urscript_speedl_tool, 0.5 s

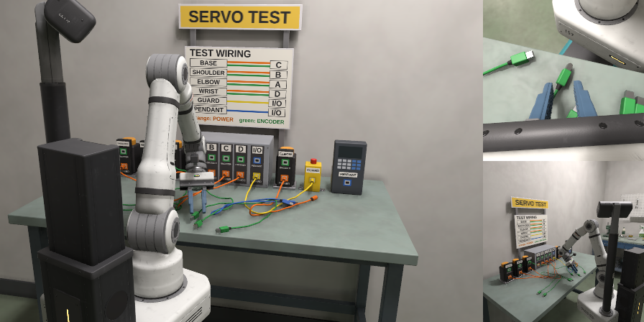R -130 510 1225, 9 79 -60, -99 0 -15, 28. Base. Camera 557, 1 27 96, 100 -2 0

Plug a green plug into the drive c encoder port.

speedl(in_tool([-0.002, 0.000, 0.062, 0.05, 0.07, -0.06]), a=5)
rq_move(164)
set_base([0.000, 0.000, 0.000])
